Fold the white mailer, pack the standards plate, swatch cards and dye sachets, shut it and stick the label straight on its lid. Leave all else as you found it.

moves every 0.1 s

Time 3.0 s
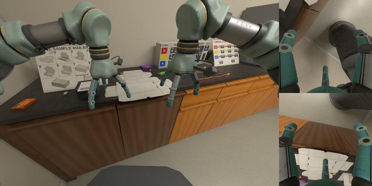C534 R535552331500600500400500501142t500418647i571541647m429541647e596516303 L468556331500600500600500499142t500582647i571459647m429459647e406513303 E501534

R500499499 L500499499
E499508
E497524
E495539
E495540
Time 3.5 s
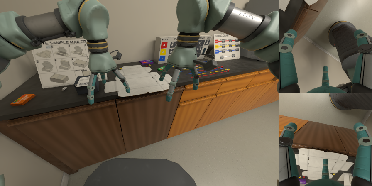C538 R534551332500600500400500501142t500418647i571541647m429541647e595515305 L468555332500600500600500499142t500582647i571459647m429459647e405512303 E501537

hold
hold
hold
hold
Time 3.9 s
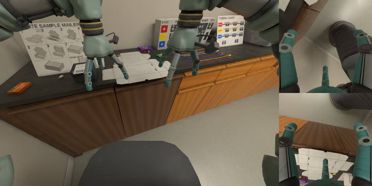C543 R533549333500600500400500499142t500418647i571541647m429541647e594513307 L466553332500600500600500501142t500582647i571459647m429459647e404510303 E500543

hold
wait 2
B502498502
B508493507
B517484514
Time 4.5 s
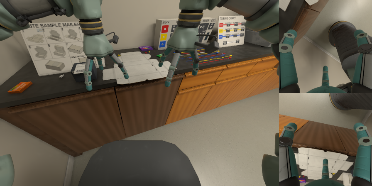C543 R533548333501600500400501499142t500418647i571541647m429541647e595513307 L466552333500600500600500501142t500582647i571459647m429459647e405510304 E500543

B527476522
B535468529
B542463535
B548458540
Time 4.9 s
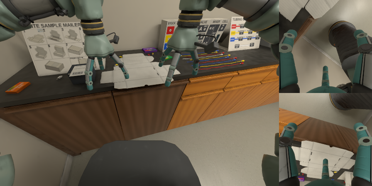C543 R533549334500600499400500499142t500418647i571541647m429541647e595514308 L467553333500600499600500501142t500582647i571459647m429459647e405510304 E500543

B552455543
B554454544
B553454544
B551456542
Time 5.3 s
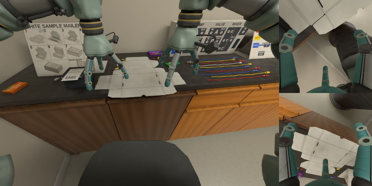C543 R533549333500600499400500499142t500418647i571541647m429541647e593513303 L466553332500600499600500501142t500582647i571459647m429459647e403510302 E500543

B547459539
B541464534
B534470529
B525477522
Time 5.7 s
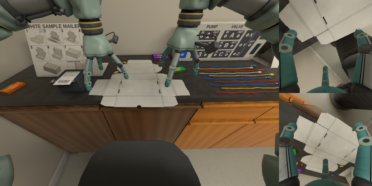C543 R533549333500600499400500499142t500418647i571541647m429541647e593513304 L466553332499600499600501501142t500582647i571459647m429459647e402510301 E500543

B516486514
B507494505
hold
hold
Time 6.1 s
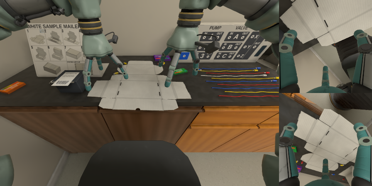C543 R533548332500600500400500499142t500418647i571541647m429541647e594513307 L466553331500600500600500501142t500582647i571459647m429459647e404510302 E500543

hold
hold
R501500501
R500496499 L501496499
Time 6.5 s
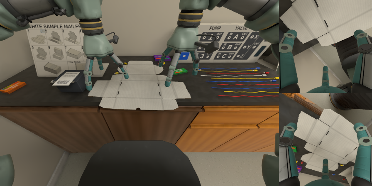C543 R533549333500600499400500499142t500418647i571541647m429541647e594513307 L466553332500600499600500501142t500582647i571459647m429459647e404510302 E500543

R500489498e499491501 L500489498e501491501
R500480497e499482501 L499480497e501482501
R500474498e499476501 L499474498e501476502
R500475498e499477502 L500475498e500477502
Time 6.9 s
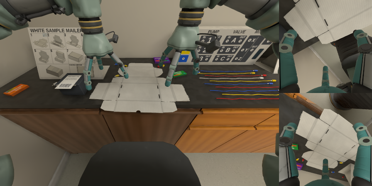C543 R533548333500600500400500499142t500418647i571541647m429541647e594514307 L466552332500600500600500501142t500582647i571459647m429459647e404511302 E500543

R500481499e499483502 L500481499e501483502
Re499491502
hold
hold
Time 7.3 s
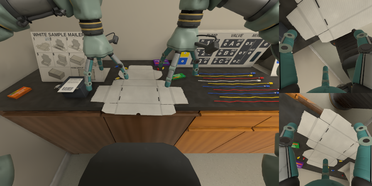C543 R533549333500600500400500499142t500418647i571541647m429541647e594513307 L466553332500600500600500501142t500582647i571459647m429459647e404511303 E500543

hold
hold
hold
hold
R500499499
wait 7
Lt500501500
Lt500506497i505497497m495497497
Lt500515490i514492491m486492491
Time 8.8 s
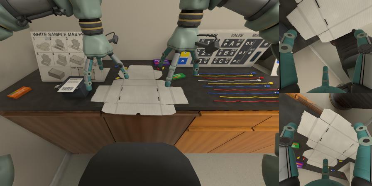C543 R533549333500600500400500499142t500418647i571541647m429541647e594513307 L466553332500600500600500501142t500583646i571459646m429459646e404510303 E500543

Lt500522484i521488485m479488485
Lt500522484i520489485m480489485
Lt500513489
Lt500505495
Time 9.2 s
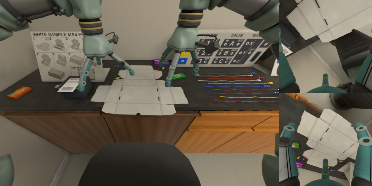C543 R533549333500600500400500499142t500418647i571541647m429541647e594513307 L466553332500600500600500501142t500607630i592447632m408447632e404510303 E500543

hold
hold
R507510509499486501500t500505500i496498500m504498500 L498505508500485501500t500495504i495502503m505502503
R513521520499471502500t500509500i492496500m508496500 L496511516499470502500t500491508i491505506m509505506
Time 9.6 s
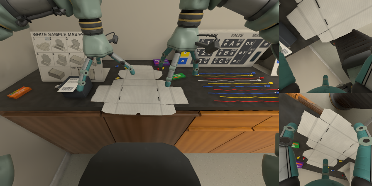C543 R533549334500600499400500496142t500419647i570540647m430540647e595514307 L466553333499600500600501504142t500608628i594446630m406446630e404510303 E500543

R520531530498460502500t500511500i490494500m510494500 L494517524499459502500t500488510i490506507m510506507
R521532533498458502500t500510500i491495500m509495500 L493517525499457502500t500487510i490506507m510506507
R521532532498459502500t500507500i491495500m509495500 L493517525499456502500t500487509i491505507m509505507
R520531530499459502500t500506500i491495500m509495500 L493517524499456503500t500488508i489506509m511506509
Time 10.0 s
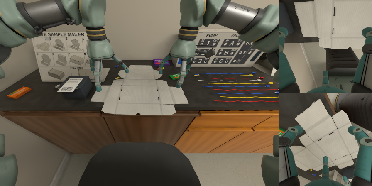C543 R540561344499600496414497449118t500433647i558534647m442534647e598519308 L463559342498600497585504553142t500593640i582453639m418453639e405515306 E500543

R520530529499458503500t500505500i491495500m509495500 L493517524499457503500t500489506i490506507m510506507
R520530529499458502500t500506500i491494500m509495500 L493517524500457503500t500491504i489507506m511507506
R521530529499458502500t500507500i491494500m509494500 L493517524500457502500t500493502i488507503m512507503
R521531529499458502500t500508500i491494500m509494500 L493517525500456502500t500495501i491505502m509505502
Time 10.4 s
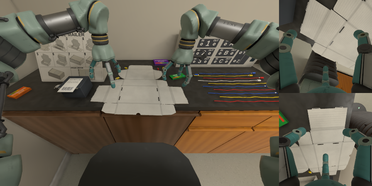C543 R547572355498600493450493414096t500440647i547527647m453527647e598523310 L461566351497600494546507589142t500580647i569460646m431461646e408520310 E500543

R521531529498458502500t500508499i490495498m510494498 L493517524499457502500t500496500i489506500m511506500
R520528527499461502500t500508500i490495494m510494494 L492516524499457503500t500495500i490505500m510505500
R513519518499472502500t500508500i489494490m511494490 L492516524499457503500t500492500i491505500m509505500
R506508508t500509500i489493488m511494488 L492516525499456503500t500490500i490505500m510505500e513520511
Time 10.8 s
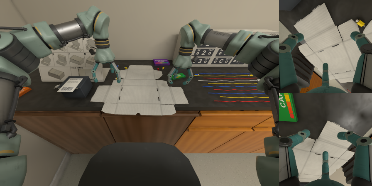C543 R555582364500599490494490401069t500450647i534520641m466519641e595527312 L458572360498600491494509599120t500573647i557467647m443467647e411525313 E500543

Rt500511493i496498494m504498494 L492517524500456502500t500491500i490506500m510506500e513521512
Rt500512489i497498495m503498495 L492516523500459502500t500492500i490506500m510506500e514521512
Rt500512487i498499498m502499498 L494511515500472502500t500492500i490506500m510506500
Rt500510495i496498497m504498497 L497505507500486501500t500492500i490506500m510506500
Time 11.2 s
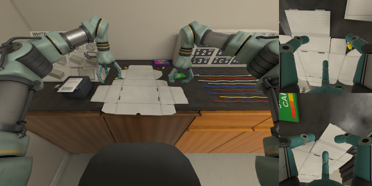C543 R555583365500599490498490401049t500465636i527516633m473516633e595528313 L455578369500599489447509584094t500562647i545474647m455474647e415531317 E500543

Rt500509501i488493494m512493494 Lt500491500i490506500m510506500
Rt500497503i499500500m501500500 Lt500490500i490506500m510506500
R500499498t500498497i503501501m497502501 Lt500490500i489506500m511506500
Rt500498497i506503503 Lt500491500i490506500m510506500
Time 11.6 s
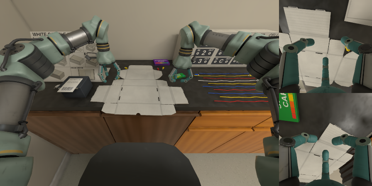C543 R555583365500599490498490401038t500469637i522513631m478513631e595528313 L454578369500599489444509583071t500551647i535480647m465480647e415532317 E500543

Rt500501497 Lt500489500i495503500m505503500
R500498498 L500498498t500488500i497502500m504502500
Rt500501499 L500497497t500487500
Lt500496499i494504498m506504498
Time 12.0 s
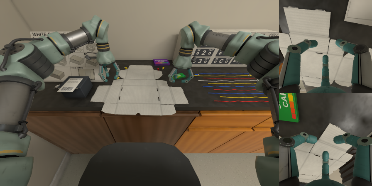C543 R555583365500599490498490401045t500469633i526515633m474515632e595528312 L454578369500599489445509583049t500535647i527484647m473485647e415532317 E500543

Lt500488496i482510493m517510493
Lt500497500i500499500m499500500
L499499499i505497502
hold
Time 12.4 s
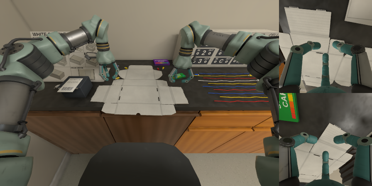C543 R555583365500599490498490401044t500470633i526515633m474515632e595528313 L454578369500599490445509583037t500529646i522487646m478488645e415532317 E500543

R499509497 L499510498m496497501
R498527496501500499500 L498529497
R498538495 L499540496
R498533496 L501536496
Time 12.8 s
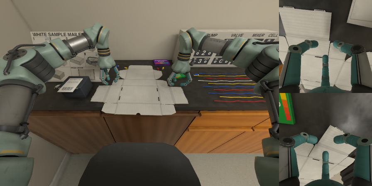C543 R555590364500600490498490401044t500470633i526515633m474515632e597532313 L454586369500599489444509583044t500530647i526485647m474485646e413537318 E500543

R498520494 L505521493
R499509488 L508509487
R501502485 L511502484
R506501485 L513501485
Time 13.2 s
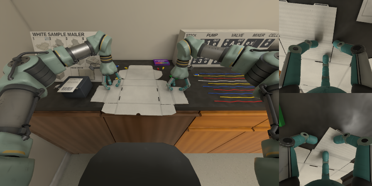C543 R554595361500600491498491400044t500470632i526514632m474515632e600535312 L456591366500600490444508583043t500531647i526485647m475486646e411541317 E500543

R511501489i500501500 L515501488m498498501
R514501490 L515501490
R512501492 L513502491
Rt500499501
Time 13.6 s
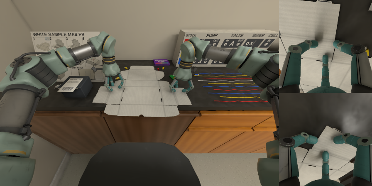C543 R558595358500600491498491400044t500470632i526515632m474515632e604535310 L461591363500600490444508583044t500531647i526485647m474485646e412542318 E500543

R503500497m500500501
Lt500498499
Ri501501501
Lm498499501
R504501496 L503501494
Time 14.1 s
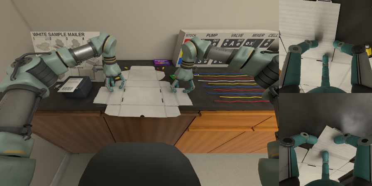C543 R559595358500600491498491400044t500470632i526515632m474515632e605535310 L462591362500600490444508583043t500530646i526485647m475485646e412542318 E500543

R508501490t500499501 L508501487
R511501484499499500500 L511501479499499500500
R510501479499498500500 L510500473499498500500
R507501478499497500500 L507500469
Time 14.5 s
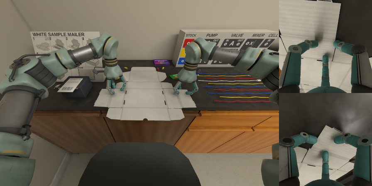C543 R562595353500600491499491400044t500469632i526515633m474515633e608535307 L465591356501600490443508582044t500531646i526485647m474485647e411543318 E500543

R504501477 L504501468499498500500t500498500
R502501481499498500500i497498499m503498499 L502501473499498500500m498499501
R501501487t500502500i495497498m505497498 L501501483
Rt500502499 Lt500498500
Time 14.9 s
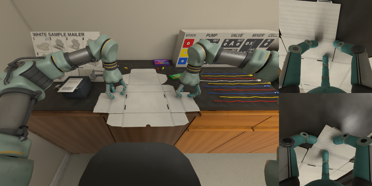C543 R563595348501600491502491400041t500469632i524514632m476514632e612536304 L466591348501600490442508581045t500531647i526485647m473485647e407544316 E500543

Rt500500501i502501501m498501501
Rt500499501 Lt500498500
hold
R499490501500499501500t500498502i503502501m496502501 L502494494499502500500t500498500i499500500m501501500
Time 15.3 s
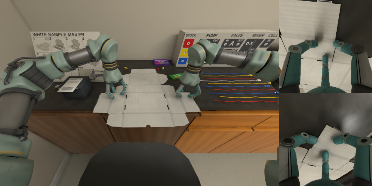C543 R563595348500600491502491400042t500470632i525514632m475514632e613536304 L466591348501600490442508581044t500530647i526485647m473484647e407544316 E500543

R498471506501498503500t500497502i503502501 L505481487499505500500
R496460516503495507500t500495504i505503503m495503503 L512475474498510499500t500494498i493504497m507505497
R494463525506491512500t500497502 L519480459498514498500t500483494i478513490m522513490
R491477531507488517500t500496504i505503506m495503506 L525492447498518497500t500497500i498501500m502501500
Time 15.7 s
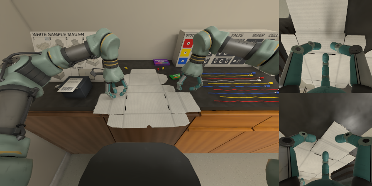C543 R561584354491599494510495401053t500466636i530517635m470517635e611531303 L471585338501599488452511587018t500519643i513492642m486492642e408540316 E500543

R490485536508486519500t500496504 L528499443498519497500t500497499i497502499m504502499e512512507
R490488537508486520500t500495505i505503507m495503507 L529499443497520497500t500492497i491505496m509505496e517514509
R490488536509486519500t500496505 L529499443497520497500t500500501i499501501m501501501
R489489535509486519500t500497504i504502506m496503506 L528499444497520497500t500495498i492505497m508504497
